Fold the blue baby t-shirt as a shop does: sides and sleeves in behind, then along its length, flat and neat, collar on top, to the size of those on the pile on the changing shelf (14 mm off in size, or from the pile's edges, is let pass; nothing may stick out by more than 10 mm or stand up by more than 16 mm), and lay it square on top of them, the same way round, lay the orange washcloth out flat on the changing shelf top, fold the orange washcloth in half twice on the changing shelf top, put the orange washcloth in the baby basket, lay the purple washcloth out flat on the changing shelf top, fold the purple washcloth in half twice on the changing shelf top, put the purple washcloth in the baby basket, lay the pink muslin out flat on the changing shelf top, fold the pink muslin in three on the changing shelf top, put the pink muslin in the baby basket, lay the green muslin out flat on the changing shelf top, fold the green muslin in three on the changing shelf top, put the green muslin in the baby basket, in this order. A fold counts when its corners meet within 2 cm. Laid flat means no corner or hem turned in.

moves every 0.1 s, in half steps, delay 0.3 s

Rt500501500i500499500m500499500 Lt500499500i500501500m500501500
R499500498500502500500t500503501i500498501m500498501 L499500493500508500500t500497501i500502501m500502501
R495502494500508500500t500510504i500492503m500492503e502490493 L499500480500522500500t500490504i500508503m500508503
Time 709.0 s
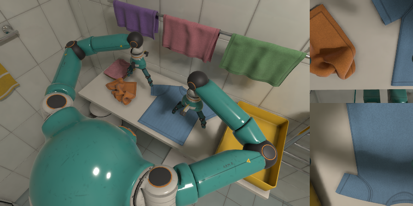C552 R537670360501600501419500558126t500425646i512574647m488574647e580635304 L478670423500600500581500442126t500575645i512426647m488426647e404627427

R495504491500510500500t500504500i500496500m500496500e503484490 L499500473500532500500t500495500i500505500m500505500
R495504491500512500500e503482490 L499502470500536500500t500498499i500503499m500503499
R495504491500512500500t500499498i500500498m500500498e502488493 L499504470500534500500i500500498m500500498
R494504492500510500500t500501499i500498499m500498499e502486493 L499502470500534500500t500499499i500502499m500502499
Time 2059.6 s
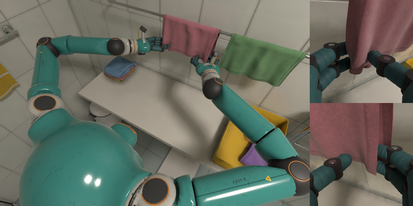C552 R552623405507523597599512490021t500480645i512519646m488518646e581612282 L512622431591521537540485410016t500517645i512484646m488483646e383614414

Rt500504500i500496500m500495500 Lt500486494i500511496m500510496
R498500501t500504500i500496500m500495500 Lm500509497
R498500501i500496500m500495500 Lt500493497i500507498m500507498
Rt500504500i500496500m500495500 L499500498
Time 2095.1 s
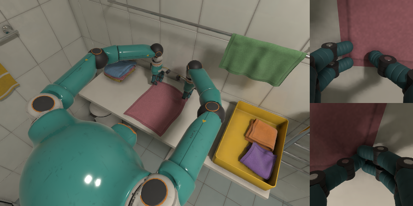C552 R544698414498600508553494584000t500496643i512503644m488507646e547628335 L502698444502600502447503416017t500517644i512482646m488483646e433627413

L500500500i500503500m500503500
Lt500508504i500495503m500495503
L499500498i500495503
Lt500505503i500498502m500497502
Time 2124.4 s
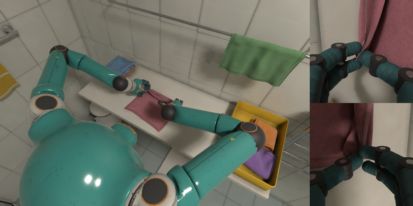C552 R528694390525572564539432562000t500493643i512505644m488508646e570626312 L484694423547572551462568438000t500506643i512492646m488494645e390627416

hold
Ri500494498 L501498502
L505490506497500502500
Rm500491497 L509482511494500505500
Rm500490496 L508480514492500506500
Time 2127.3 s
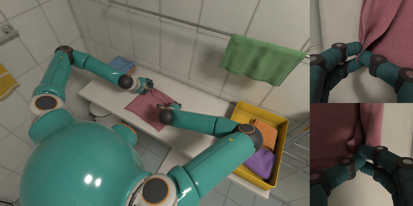C552 R527696389526571565539431561000t500497643i512503645m488504645e570627312 L489695429545572552462569438000t500506643i512493645m488494645e394627417

hold
R500500500490502503500 L499500498491500507500
R497500500479502509500 L499500498483498514500
R497500500474502513500 L500498500478498517500e517466502
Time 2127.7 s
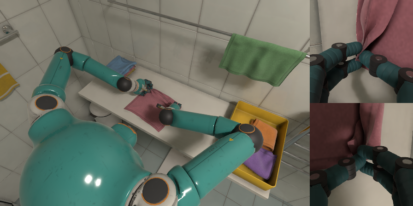C552 R527696389526571565538431561000t500497643i512503645m488504645e570627312 L488695428545572553462569439000t500506643i512493645m488494645e394628417

R497500500473502511500 L499500498475498517500
R496498498473504511500 L499498498477498516500
R496500498474502513500 L498502497477498516500
R496498498479500512500t500504498i500497498m500497498 L500496497480500513500t500495498i500504498m500503498
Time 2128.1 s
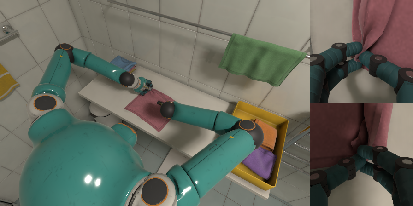C552 R526696388521583551544445571000t500497643i512503645m488504645e568622314 L488695427536583542456555429000t500506643i512493645m488494645e397622417

R499496498480500511500t500496501i500503501m500503501 L500496497482500512500t500503501i500498500m500496500
R498498497480500511500t500489502i500510501m500510501 L498498497482500512500t500509502i500493501m500492501
R498498497483500511500t500491502i500507501m500507501 L498498497482500512500t500510503m500492502
R498498497483500511500t500489502i500510501m500510501 L498498497483500511500t500510501i500491501m500491501
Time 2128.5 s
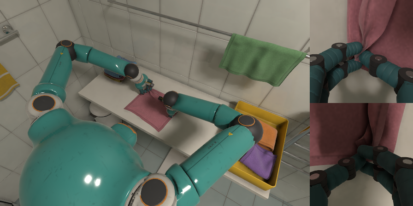C552 R526696387515591538549460578000t500497643i512504645m488504645e567620316 L487696426528591530452540422000t500506643i512493645m488494645e400620418

R499498498483500511500t500495501i500505501m500505501 L499498496483500511500t500505501i500495501m500495501
R498498497482500512500t500492500i500508500m500508500 L498498497482500512500t500506500i500494500m500494500
R499500496483500511500t500496500i500504500m500504500e495496509 L496498495483500511500i500496500
R496500495488500507500t500495500i500505500m500505500 L494500492488500507500t500504500i500496500m500496500
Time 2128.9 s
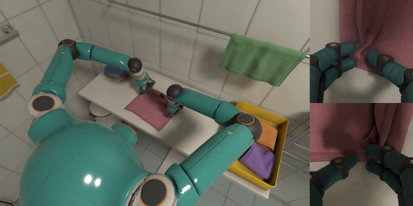C552 R525696386506597524552477582013t500484646i512514646m488515646e566619317 L487695425518597516448524418016t500517645i512484647m488484646e403618418

R495498494492500503500t500497500i500504500 L493500491492500503500i500497500m500497500
R495496494494500502500m500503500 L491498492495500504500
R495500491494500502500t500498500i500503500m500502500 L490500487495500504500t500502500i500498500m500498500
R494502492495500504500 L489500486495500504500
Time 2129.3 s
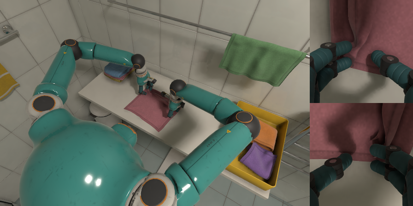C552 R524696385500599515553487584023t500479646i512519646m488520646e566619318 L486695424513599507447513416025t500521646i512480647m488480646e405619418

R493500491495500504500t500498500m500502500 L488500484494500502500t500502500i500498500
R493498491497500502500t500499500i500501500 L488500484494500502500i500499500m500499500
R493498491497500502500t500499500i500501500m500502500 L486500486495500504500t500501500i500499500m500498500
R494500492494500502500t500499500i500501500 L486500486495500504500t500501500i500499500m500499500
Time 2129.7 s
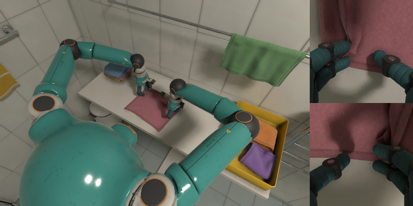C552 R523695383498599511553492584029t500476646i512523647m488522647e566619318 L483695420510599503447508416029t500524646i512477647m488478647e404618418

R494500492494500502500 L488500484495500504500
R492500493497500502500 L489500486
R493500491 L490500487498500501500
R493500491498500501500 L489500486e494492499
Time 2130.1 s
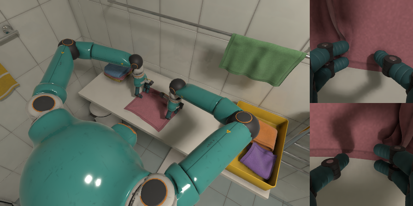C552 R521695381496600507553496584031t500475646i512523647m488524647e565619319 L480695417508600500447504415032t500525646i512476647m488476647e402618418

R493500491 L489500486498500501500e494490499
R492500493498500501500 L490500487
R494500492498500501500 L489500486497500500500
R493500491497500502500 L489500486496500501500
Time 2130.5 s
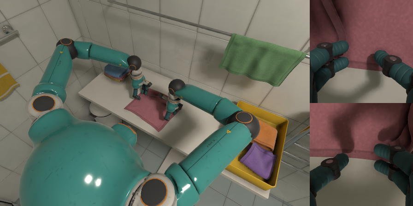C552 R519695379495600506553497584032t500475646i512524647m488524647e566619318 L478695414507600499447503415032t500525646i512476647m488476647e401617418

R493500491 L489502486
R494502492 L489502486
R494502492497500500500 L490502487498498501500
L494500492
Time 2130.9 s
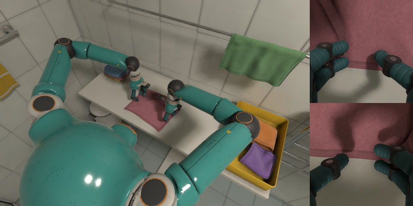C552 R518695378494600505553499584032t500475646i512524647m488524647e566619318 L476695412507600497447501416032t500525646i512476647m488476647e399617418

R497500500500500500500
hold
hold
hold
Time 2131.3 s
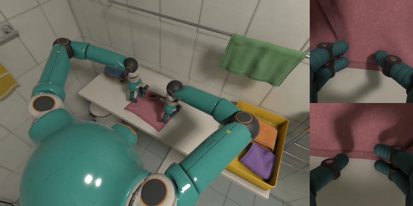C552 R517696376494600504554500584032t500475646i512524647m488524647e566619318 L474695410506600496447500415032t500525646i512476647m488476647e398617417

hold
hold
R504470502507500499500 L498472501505502493500
R510442503517500499500t500499500i500501500m500501500 L497444505509502485500t500501500i500499500m500499500
R522436503522498503500 L492438512509500483500
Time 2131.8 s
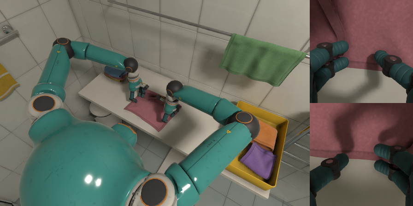C552 R517696376494600504553500584032t500475646i512524647m488524647e566619318 L474695410506600496447500415032t500525646i512476647m488476647e398617417

R537454501521498507500t500498500i500502500m500502500 L485454520506500482500t500502500i500498500m500498500
R558466502522498508500 L478464533505502481500
R568472502522498508500 L470474539503502482500
R547486501 L480484526503502488500
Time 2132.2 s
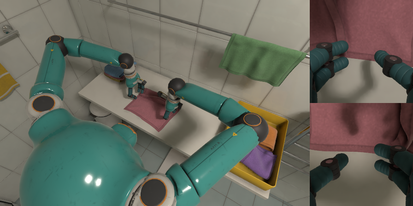C552 R520685377493598516553490584033t500474646i512524647m488525647e571614310 L473685411516599501447510416033t500526646i512475647m488476647e388611415

R518494501504500502500
L498500501500500500500
L500502500
R498502504497500500500t500501500m500499500
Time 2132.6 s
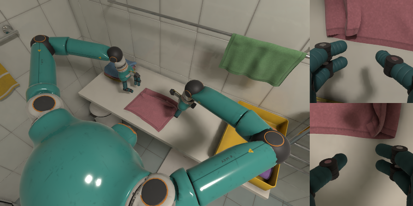C552 R531680377488596527553483583036t500473646i512526647m488526647e576614299 L469680418527596504448518417036t500527646i512474647m488474647e379610412

R492504522486504501500
R488506543474506503500i500499500e463498573
R487508551468508502500m500499500
R487510548468508502500t500501500
